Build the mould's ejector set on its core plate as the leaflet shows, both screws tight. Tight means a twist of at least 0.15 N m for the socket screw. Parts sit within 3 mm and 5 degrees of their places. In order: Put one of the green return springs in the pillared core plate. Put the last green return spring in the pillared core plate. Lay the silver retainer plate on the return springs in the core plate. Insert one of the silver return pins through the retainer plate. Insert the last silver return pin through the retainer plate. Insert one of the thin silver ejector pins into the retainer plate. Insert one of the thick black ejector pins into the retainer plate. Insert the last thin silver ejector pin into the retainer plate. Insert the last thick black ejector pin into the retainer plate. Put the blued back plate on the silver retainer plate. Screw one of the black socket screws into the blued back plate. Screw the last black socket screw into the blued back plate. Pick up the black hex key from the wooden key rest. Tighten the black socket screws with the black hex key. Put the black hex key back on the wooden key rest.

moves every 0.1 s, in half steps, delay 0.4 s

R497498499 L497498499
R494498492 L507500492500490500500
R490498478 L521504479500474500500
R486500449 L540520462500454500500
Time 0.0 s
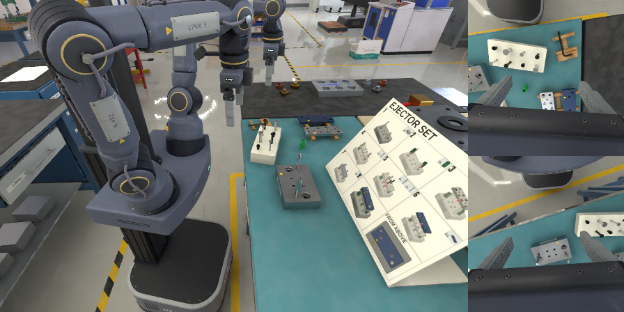C537 R499579401500600500520500598110e439519350 L531584477500600500520500598110e456521499

R481500421 L557542447500432500460
R477500401 L569562440500422500460
R474498395 L571570443502422499460
R474498389 L569572449501422497500
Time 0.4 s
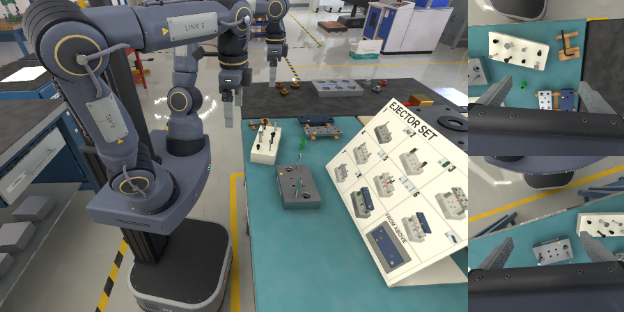C537 R498579398500600500520500598110e438519349 L534585474500600500509500600110e459521498

R473498387 L569568449499422498460
R474498391 L565570450499424498460
R475498397 L561580450499428498474
R479498415 L547588463501446497500
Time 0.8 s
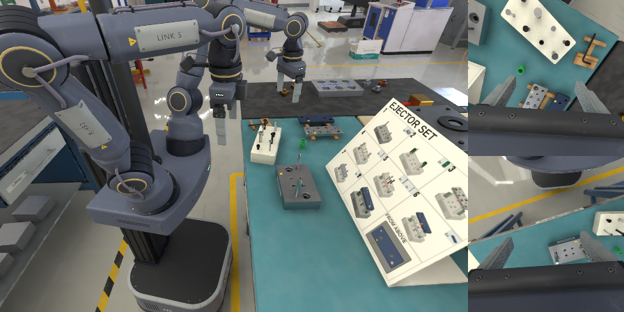C537 R494579378500600500520500598110e425521344 L549597463499600501457499590090e476523492

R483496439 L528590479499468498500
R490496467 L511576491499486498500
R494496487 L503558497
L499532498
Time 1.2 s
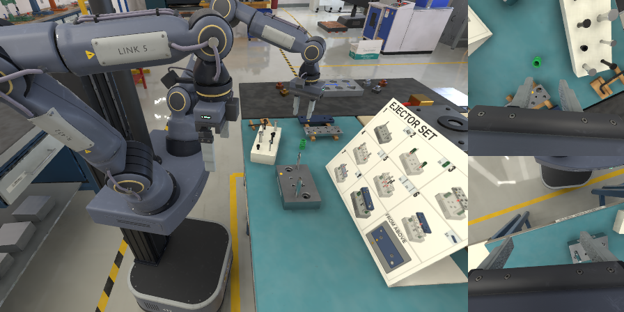C537 R489579356500600501520499598110e413523342 L562613452499600500417499556042e492528483

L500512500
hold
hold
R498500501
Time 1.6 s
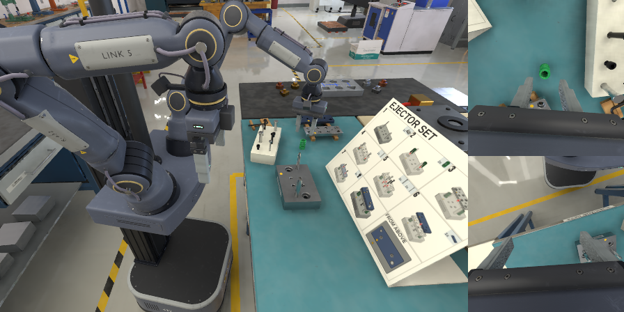C537 R487578350500600500520500598110e409524343 L564628450500600501412499548042e501533478

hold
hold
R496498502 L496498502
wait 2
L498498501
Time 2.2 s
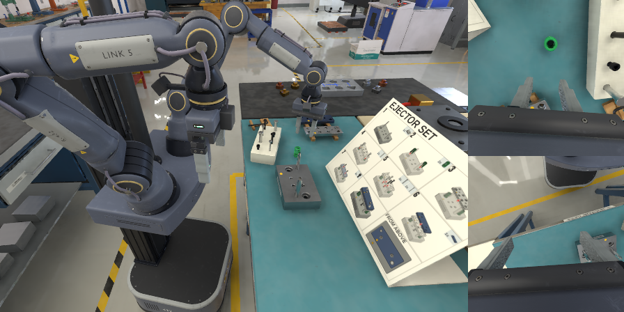C537 R487578350500600500520500598110e409524343 L565629450500600500412500548042e501533478

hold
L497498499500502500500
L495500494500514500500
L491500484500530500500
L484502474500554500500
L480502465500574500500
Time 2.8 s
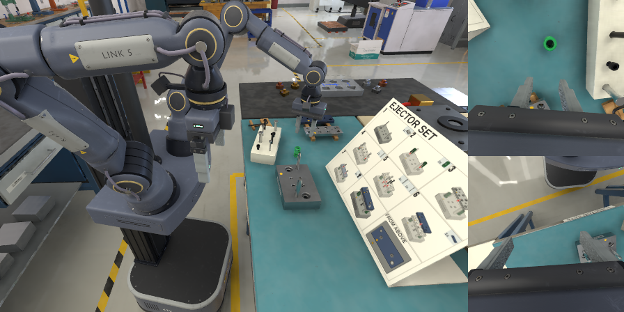C537 R487578350500600500520500598110e409524343 L564628450500600500412500548042e501533478

L476504462499588498500
L476504462500588500500
L476502467500582500500
L479502472498568501500
